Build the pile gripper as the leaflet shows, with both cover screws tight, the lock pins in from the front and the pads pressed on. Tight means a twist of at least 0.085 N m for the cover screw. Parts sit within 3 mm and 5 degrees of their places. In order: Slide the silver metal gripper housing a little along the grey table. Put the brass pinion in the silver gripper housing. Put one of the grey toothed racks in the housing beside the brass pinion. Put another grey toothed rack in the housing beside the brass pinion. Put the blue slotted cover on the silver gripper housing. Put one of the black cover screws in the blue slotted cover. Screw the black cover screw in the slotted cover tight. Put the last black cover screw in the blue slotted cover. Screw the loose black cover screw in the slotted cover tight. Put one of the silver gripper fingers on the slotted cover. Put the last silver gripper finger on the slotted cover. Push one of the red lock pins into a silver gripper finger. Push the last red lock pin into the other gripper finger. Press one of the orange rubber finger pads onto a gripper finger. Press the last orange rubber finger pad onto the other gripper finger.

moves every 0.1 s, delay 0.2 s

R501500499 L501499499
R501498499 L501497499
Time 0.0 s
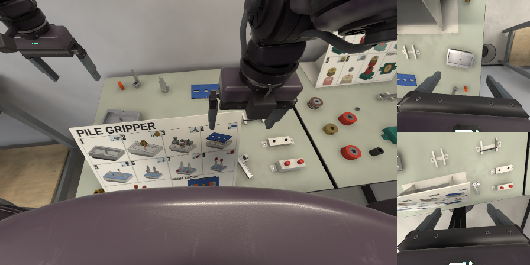C562 R524573292500600500600500502110e598504281 L413581336500600500400500498110e396502263

R501493499e500493501 L501492499e501493502
R501486498e500486501 L501486498e501486502
R501480498e500481501 L501480498e501481502
R501475498e499479500 L501475498e503478502
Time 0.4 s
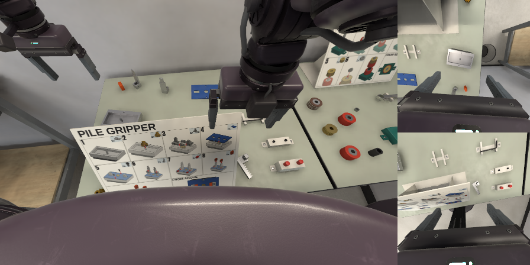C562 R524573292500600500600500502110e598503280 L413581336500600500400500498110e396502263

R501473499e499478499 L501473499e503477502
R501477499e499479500 L501476499e502479503
R500480499e499480501 L501479499e502480503
R500480499e499481501 L501480499e502480503
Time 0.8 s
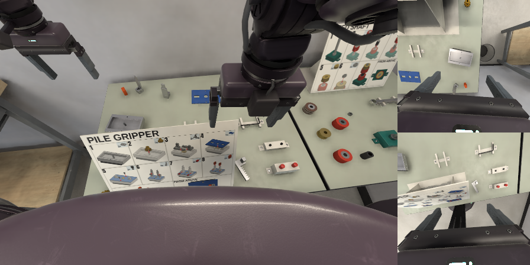C562 R524571292500600500600500502110e598503280 L413579336500600500400500498110e396501263

R501481499e500481501 L501481499e501481503
R501481498e500481501 L501480499e501480503
R501479498e500480501 L501479498e502479502
R501480499e500480501 L501479498e501480502
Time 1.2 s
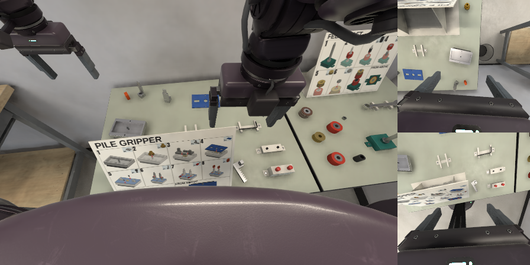C562 R524572292500600500600500502110e598503280 L413580336500600500400500498110e396501263

R501480499e500480501 L501479499e501480503
R501480498e500480501 L501479499e501480503
R501480498e500480501 L501480499e501480503
R501484499e500482503 L501483498e500481503
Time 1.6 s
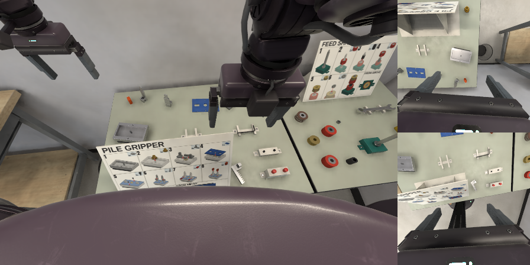C562 R524572292500600500600500502110e598503280 L413580336500600500400500498110e396501263

R501490499e500487503 L501489498e500486503
R501496499
hold
hold
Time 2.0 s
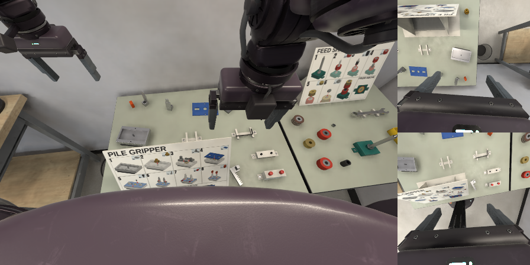C562 R524574292500600500600500502110e598504281 L413582336500600500400500498110e396502263

hold
hold
hold
L499498498
L497497498501500500500
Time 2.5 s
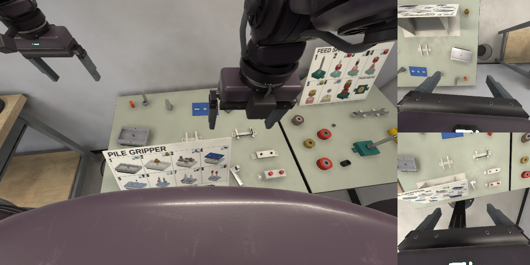C562 R524573292500600500600500502110e598503281 L413581336500600500400500498110e396502263

L494496498
L490496497502499500500
L487495495502498499500
L485494494502499499500e495500490
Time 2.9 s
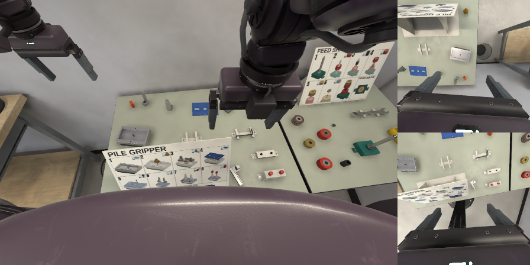C562 R524573292500600500600500502110e598503281 L410580336500600502400500498110e394502261

L482493493503499499500e495499488
L480494492503499498500e493501485
L479495491503499498500e491504484
L478495490504499497500e490506483
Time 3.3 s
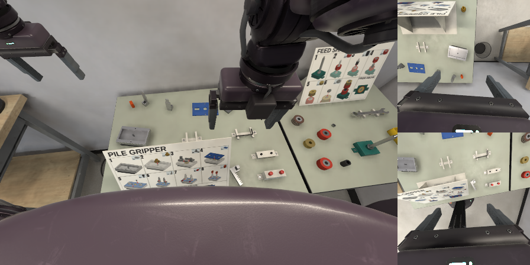C562 R524573292500600500600500502110e598503281 L402578333503600505400503496110e391503254

L477497488504499497500e489507481
L478499487504499496500e489509481
L479501486504500496500e488512480
L481504486504501495500e488515480
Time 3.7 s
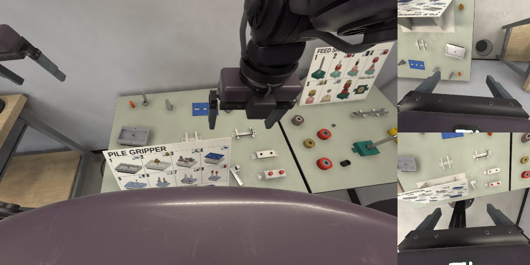C562 R524573292500600500600500502110e598504281 L392577329508599512401509495110e385507245

L484506486505502494500e488517481
L488509487505502494500e488520482
L492512489505503494500e488522485
L496516491505505493500
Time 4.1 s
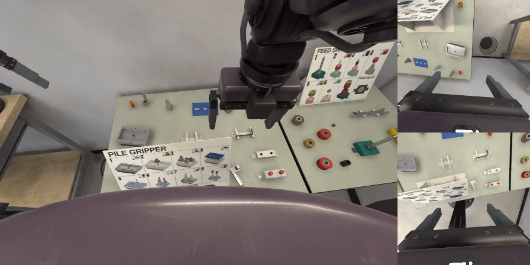C562 R524573293500600500600500502110e598504281 L384580323517597518402518498110e380515236

L501517493506507492500
L507519496506508492500e490529493
L514519499506510492500e490532497
L519519503506512493500e491532503
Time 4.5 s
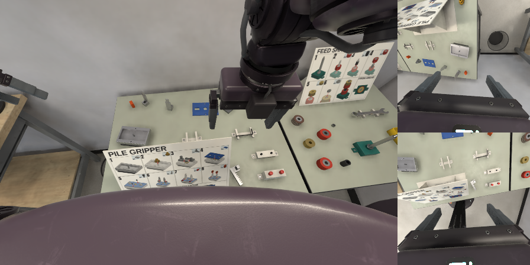C562 R524573293500600500600500502110e598504281 L384588321531592524405529510110e375527230

L524519506507513493500e493531507
L526521506506513494500e494532509
L527521506505514495500e496529515
L529521506504515496500e497526519
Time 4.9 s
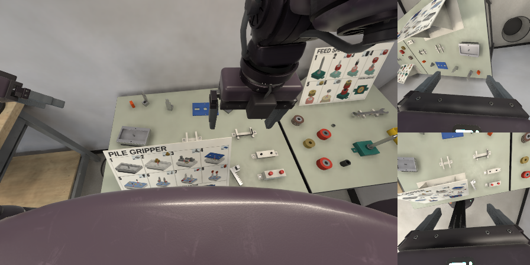C562 R524573293500600500600500502110e598504281 L393597324545585526413537531110e372541232

L531520507504515498500e499524521
L532518507505516499500e500522522
L534515508505518499500e502521526
Re499499502 L533512508505518501500e503512529
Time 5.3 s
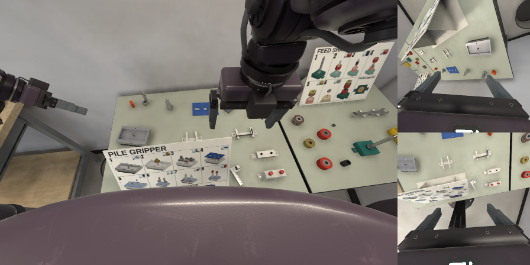C562 R524573293500600500600500502110e598504281 L406607328554582519424538553110e371550239

L532509509505519503500e504505530
L532507508505520504500e506502532
L530505507505520505500e507498532
L525504506505519506500e508493529
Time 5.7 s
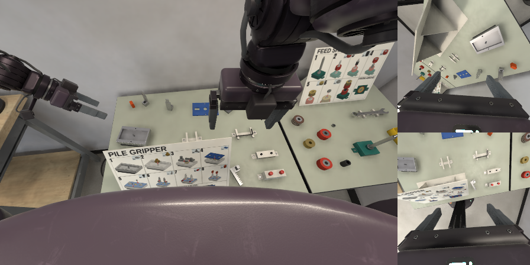C562 R524573293500600500600500502110e598504281 L420611332556582509442531575110e373554252

L520502505506518508500e508491526
Re499500502 L515500505506517509500e509488525
L512499504505517509500e510486524
L507497505504516510500e510483523
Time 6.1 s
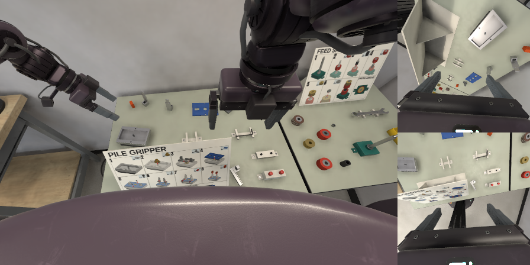C562 R524574292500600500600500502110e598504281 L429614335548588501463519591110e376550262

L503496505504515510500e512480521
L500495505504514510500e511479517
L497494504504512511500e511480515
L493493504504511511500e511480513
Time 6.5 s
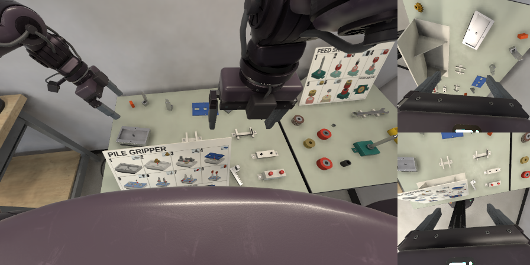C562 R524573292500600500600500502110e598504281 L430612337534594497483510598110e380541270

L491492504503510510500e511480511
L490491504503509510500e510480508
L490491503503508510500e510481507
L489491503502507509500e509484506
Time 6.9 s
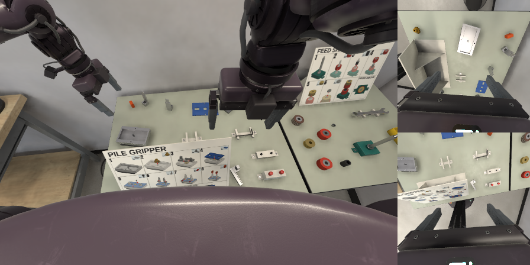C562 R524573292500600500600500502110e598504281 L426609340518598497498503600110e384533274

L489491502502506508500e509486506
L490491502501504507500e508487504
L492492501501503506500e507489504
L493493501501503505500e506491503
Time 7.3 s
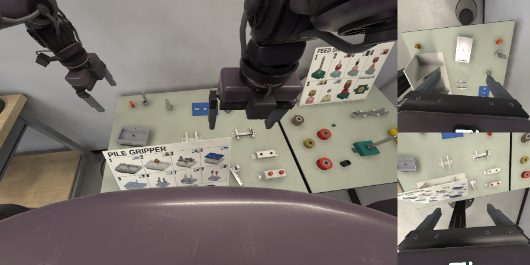C562 R524573292500600500600500502110e598504281 L420605341506600499507501600110e387526275

L495494500501502504500e505492502
L497496500501501502500
L499497500
hold
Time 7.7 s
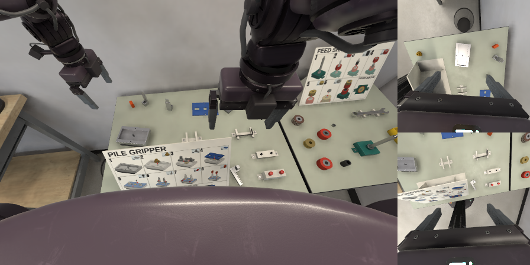C562 R524573292500600500600500502110e598504281 L418603342501600500510500600110e388523275

hold
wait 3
L502499497
hold
L502498498
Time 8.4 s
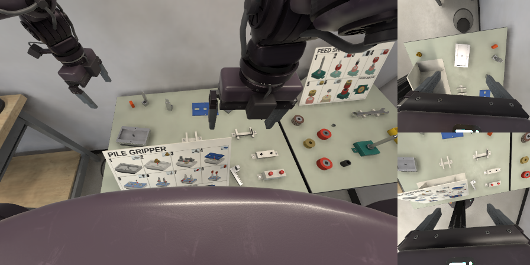C562 R524573292500600500600500502110e598504281 L418603342501600500510500600110e388523275

hold
hold
R505506503500504500500e503500497 L501507498e503498503
R511514509500508500500e507500494 L500518497
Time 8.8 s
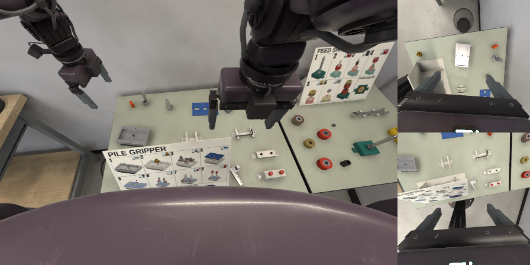C562 R524573292500600500600500502110e598504281 L418603342501600500510500600110e388523275

R521524518500515500500e512501490 L501534496500500501500
R530532525501521500500e515502487 L502548495
R535537527501524501500e516505487 L502556496
R538537525500525501500e517513494 L501559498
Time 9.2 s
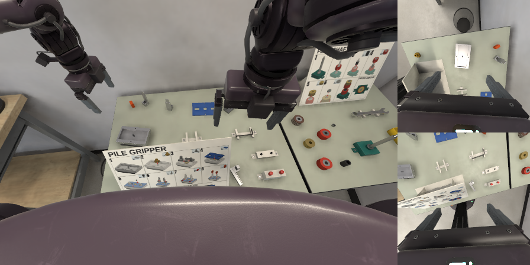C562 R532583300500600500598499480110e603504277 L418617341500600500510500600110e388527277

R540537520500526500500 L501560497e500532512
R542538516501526500500 L500560495e499540510
R544538512501526500500 L499559494e502539510
R546536509501526499500 L498555495
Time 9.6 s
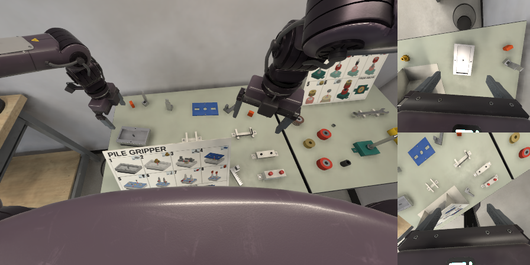C562 R546598309500600499586500449110e612512273 L418640340500600499510501600110e387540281

R549536506501526499500 L499547496
R551536504501526500500 L499538498
R553534501500526500500 L500526499
R554532499500526499500 L501514499
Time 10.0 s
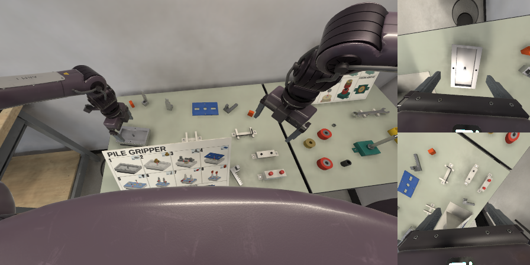C562 R566614313499600500560500420110e623526266 L417663338500600500510500600110e390551285

R555532497501525499500e518538471 L501505500
R555531495501524499500e516540468 L500501499
R550527491500521499500e510532473
R541521490500516499500e505520478
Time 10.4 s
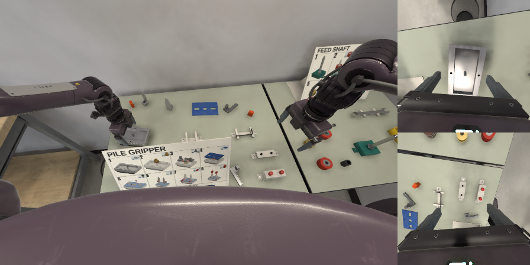C562 R589629313499600500525500403110e631544253 L417669338500600500510500600110e391553286

R528513493500511499500e502511485
R516506496500507500500
R507501498
hold
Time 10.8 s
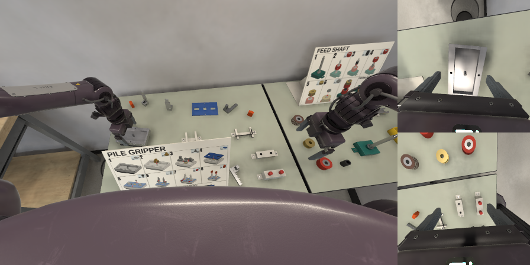C562 R605637311499600500504500400110e632550245 L417669339500600500510500600110e390554286

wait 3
R499499498
R499498498 L498500499
hold
hold
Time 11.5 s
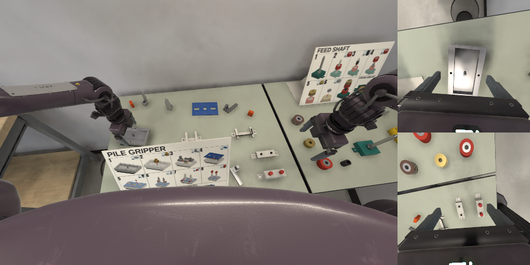C562 R606637310499600500502500400110e633551244 L417669339500600500510500600110e390553286

hold
L501507501500501500500
L501514502
L501517502
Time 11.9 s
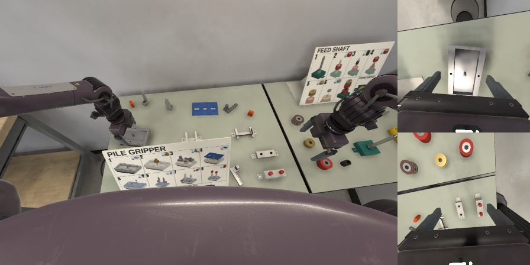C562 R606637310499600500502500400110e633551244 L417670339500600500510500600110e391554287

L501516501
L501512500
L500508499
hold
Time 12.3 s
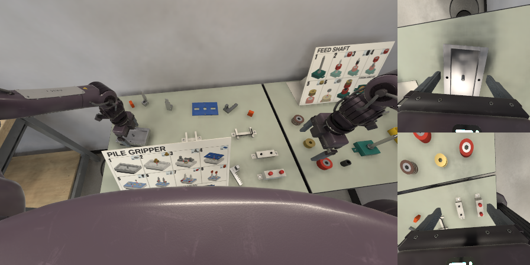C562 R606637310499600500502500400110e633551244 L418677340500600500511500599110e394558289

hold
L500499499501500500460
L500500499500500500460
L499500499500500500460
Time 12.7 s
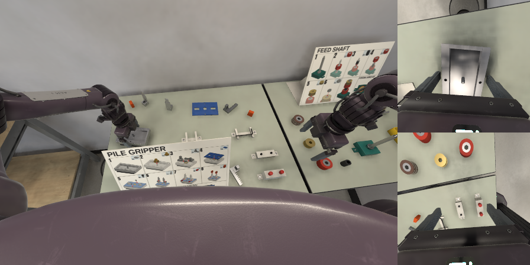C562 R606637310499600500502500400110e633551244 L418678340500600500511500599110e394559289

hold
L500499499500500500460
L500499499500500500460
L500499499500500500490
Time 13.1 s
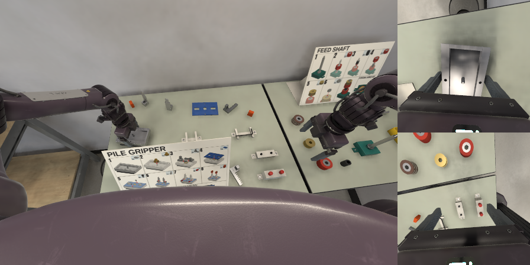C562 R606637310499600500502500400110e633551244 L418679340500600500511500599092e394559289

L500499499500500500490
L500499499500500500490
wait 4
L499496500
L498494501500501500500
L497493504500505500500
L496495507501511500500e503501502
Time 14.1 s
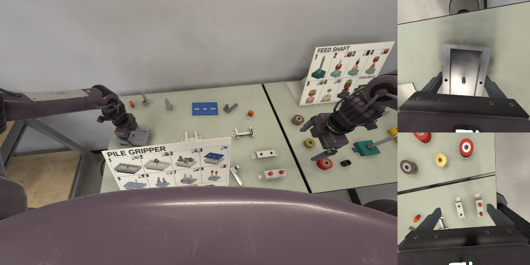C562 R606637310499600500502500400110e633551244 L417678340499600500511500599092e394559289

L494494511501517500500e505501504
L492495513500521500500
L493497513500519500500
L495498510500514500500
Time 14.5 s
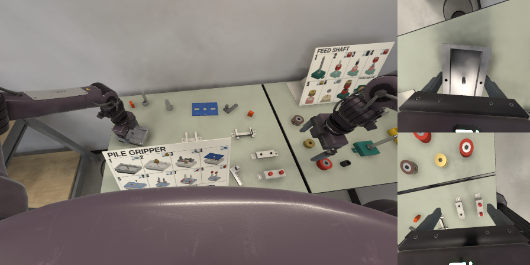C562 R606637310500600500502500400110e633551244 L415678344500600500531500595092e396559291

L498499505500508500500e505506503
L499500501501504500500e502508502
L499501498e502505502
L500499498e502503502
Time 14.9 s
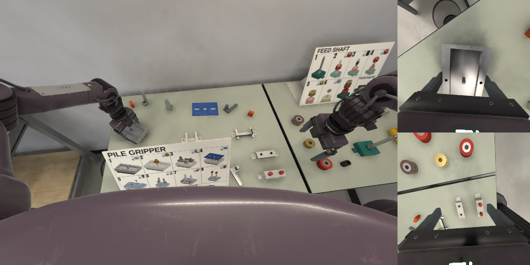C562 R606637310500600500502500400110e633551243 L414678348500600500548500588092e398561291

L501498498
hold
hold
L500500499500500500518
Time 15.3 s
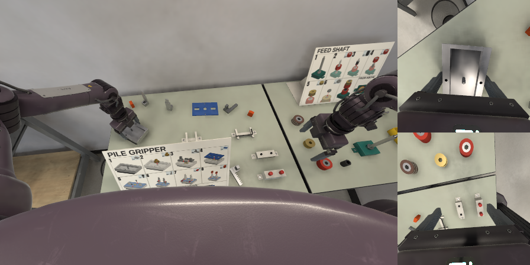C562 R606637310499600500502500400110e633551244 L413679348500600500548500587092e398561292

hold
hold
hold
hold
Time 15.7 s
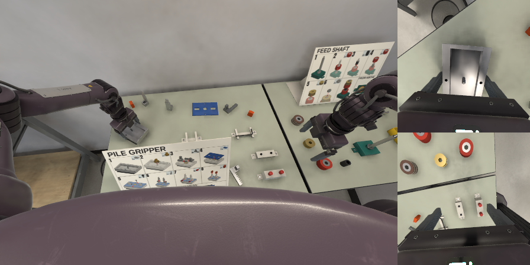C562 R606637310499600500502500400110e633551244 L413679348500600500548500587093e398561292

hold
hold
hold
L500495498
L500489499
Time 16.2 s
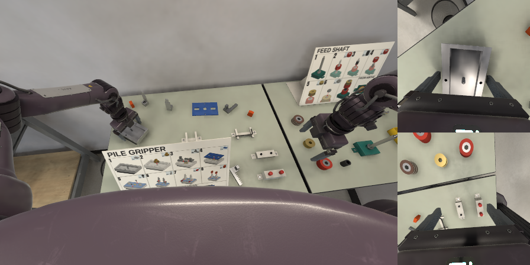C562 R606637310499600500502500400110e633551244 L413679348500600500548500587110e398561292

L500483499
L499480496500499499460
L491483485500496499460
L482489472500493498460
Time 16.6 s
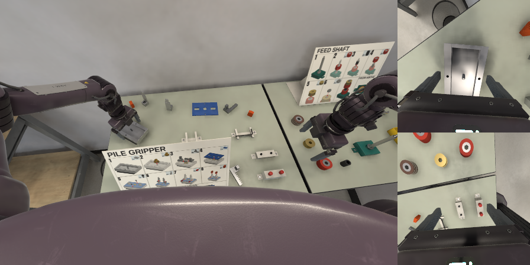C562 R606637310499600500502500400110e633551244 L414673347500600500548500588110e395558290

L481492455500490496500
L486493442500487495460
L490495437500486496460e469494449
L493497437500487496465e475498446
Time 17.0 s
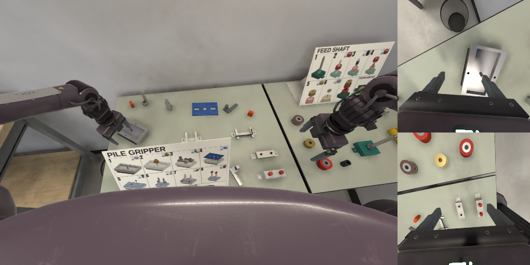C562 R606637310499600500502500400110e633551244 L407669329505600501534498594075e381555273

L495498437499487495500e479502440
L495498437499486495500e485500439
L498498438499487495500
L502499437499487495500
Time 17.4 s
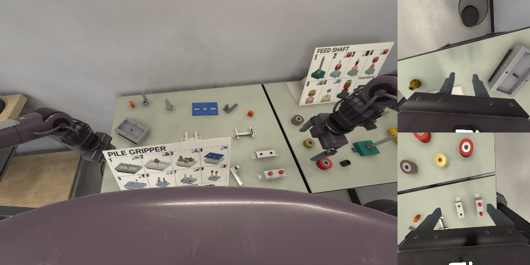C562 R606637311499600500502500400110e633551245 L404668302511599502514496599040e371554246

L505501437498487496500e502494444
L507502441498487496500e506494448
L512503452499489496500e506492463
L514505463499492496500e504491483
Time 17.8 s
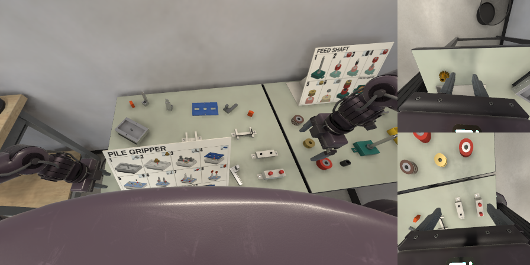C562 R606637311499600500502500400110e633550245 L406668276517599503494498600040e372551221

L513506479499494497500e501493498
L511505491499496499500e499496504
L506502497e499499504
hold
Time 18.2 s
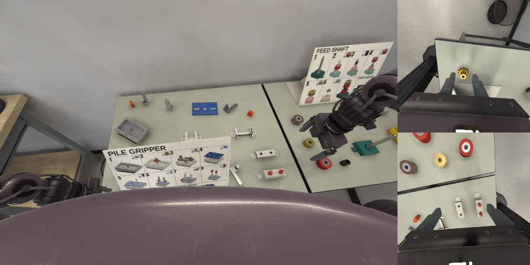C562 R606637311499600500502500400110e633550246 L412670266520598504484499599040e373548218

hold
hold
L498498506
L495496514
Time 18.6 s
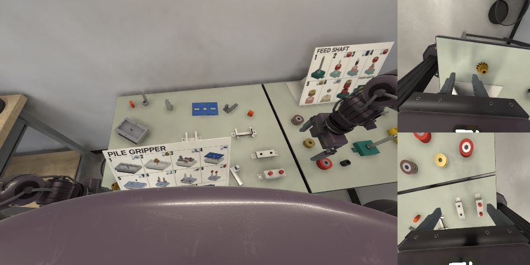C562 R606637311500600500502500400110e633550245 L412670265520598504484500599040e373548218

L491496522
L490498526500500499500
L492501520
L496503510
